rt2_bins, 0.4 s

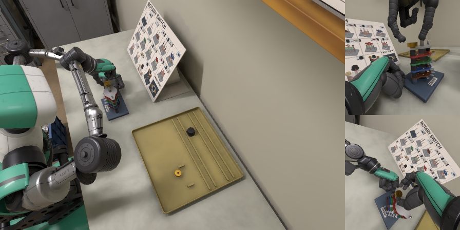R 481 117 142, 0 0 -100, 85 53 0, 30, tips 15 25 124, 24 70 125, 6 70 125, -10 40 65, -21 39 58. L 516 125 21, 7 -74 -67, -78 38 -50, 0, tips 21 -44 80, 17 -51 125, 6 -43 74, -10 -40 67, -22 -39 60. Base. Camera 432 -577 806, 27 51 -82, 89 -45 2

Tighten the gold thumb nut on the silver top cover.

0 128 126 120 128 128 128 170 129 129 128 128 126 128 128 128 128 128 128 128 128 128 127 128 128 128 128 128 128 255 128 128 128 128 128 128 128 128 128 128 128 128 128 128 128 128 128 128
